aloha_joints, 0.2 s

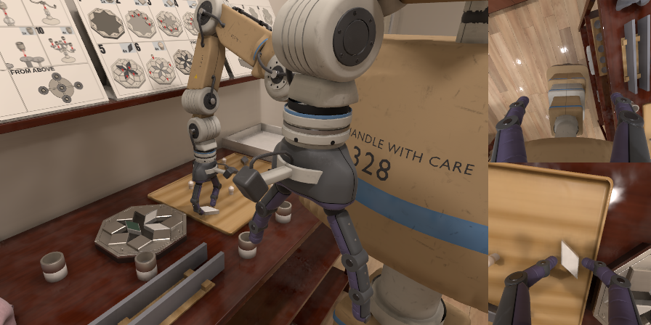R joints 13 116 -82 126 -19 -8 79, 76 -540 787, 0 0 -100, 95 31 0, 38, tips 0 -28 146, 0 27 146. L joints 125 -14 -89 87 -84 32 -77, 284 -32 1032, 0 0 -100, 0 -100 0, 126, tips 0 75 146, 0 -74 147. Torso joints 468. Base. Camera 513 140 1276, -59 -70 -40, -77 64 1
[2.175, -0.253, -1.549, 1.516, -1.465, 0.561, -1.336, 1.00, 0.000, 0.075, 0.146, 0.000, -0.074, 0.147, 0.227, 2.032, -1.425, 2.198, -0.326, -0.142, 1.371, 0.30, 0.000, -0.028, 0.146, 0.000, 0.027, 0.146, 0.468, 0.000, 0.000, 0.000]

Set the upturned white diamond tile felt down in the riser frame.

[2.175, -0.253, -1.549, 1.517, -1.465, 0.561, -1.335, 1.00, 0.000, 0.075, 0.146, 0.000, -0.074, 0.147, 0.226, 2.019, -1.429, 2.192, -0.323, -0.151, 1.369, 0.30, 0.000, -0.028, 0.146, 0.000, 0.027, 0.146, 0.468, 0.000, 0.000, 0.000]
